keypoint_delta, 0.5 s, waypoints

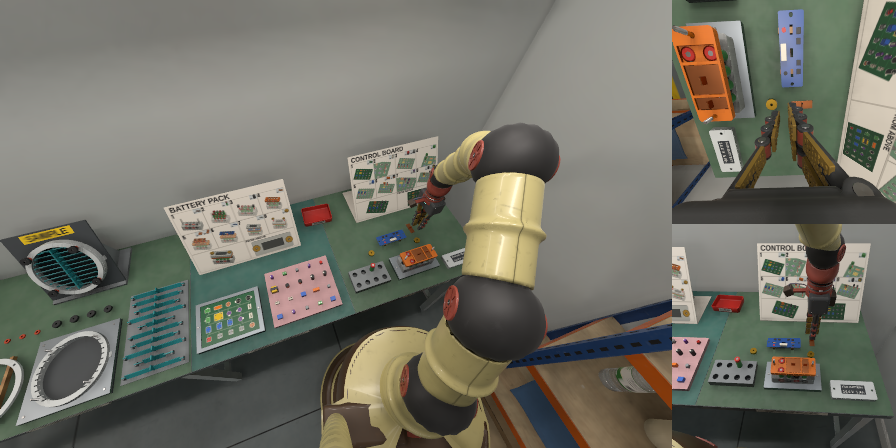R 342 840 560, 0 100 0, -32 0 95, 13. Base. Camera 941, 0 83 55, 100 0 0

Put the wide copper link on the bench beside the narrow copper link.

R480465388500501499500501499 B500500500
